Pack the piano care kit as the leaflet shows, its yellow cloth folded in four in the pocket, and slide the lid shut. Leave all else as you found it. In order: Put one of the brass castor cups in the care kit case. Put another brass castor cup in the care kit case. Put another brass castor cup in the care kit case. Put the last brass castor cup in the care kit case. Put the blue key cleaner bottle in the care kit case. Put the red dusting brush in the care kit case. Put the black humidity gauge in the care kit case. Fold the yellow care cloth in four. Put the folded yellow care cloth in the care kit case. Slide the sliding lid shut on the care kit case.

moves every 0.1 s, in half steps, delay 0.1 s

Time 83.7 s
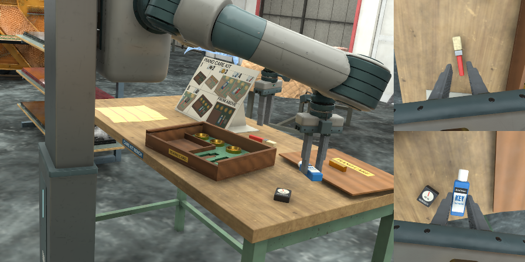C517 R596615552500600500598500522034e585534469 L577614671500600501432501426035e497533696

R449456529500520500500
R434478544500526500500
R421492551500530500500
R417498552500532500500
R415500552500534500500
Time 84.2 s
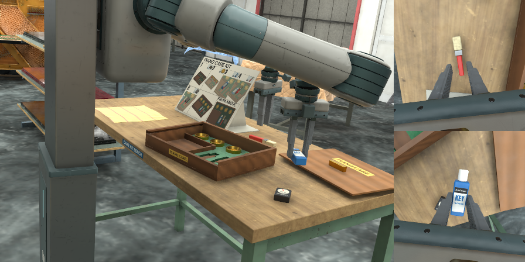C517 R585608558501600500600499508034e587533474 L577614671500600501432501426035e497533696

R413502552500534502500
R413502554500532502500
R413502554500532502500e503530579
R413500554500532500500e500530582
R413498552500532500500e498528584
